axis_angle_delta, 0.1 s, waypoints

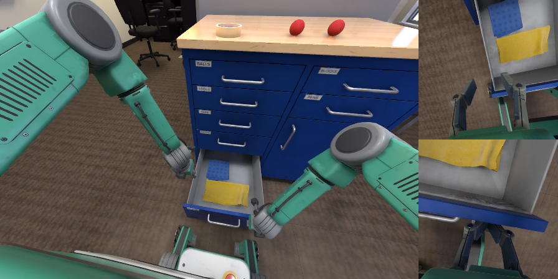R 302 -158 148, 15 0 -99, 1 -100 0, 0. L 418 169 310, 21 0 -98, 1 -100 0, 50. Base. Camera 121 14 896, 67 12 -74, 18 -98 0

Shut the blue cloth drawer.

right position: 3.0 0.0 0.0; rotation: 0.00 -1.00 0.01 4.2
left position: 0.0 -0.1 0.0; rotation: -0.31 -0.93 0.19 0.1
base: 0.1 0.0 0.0
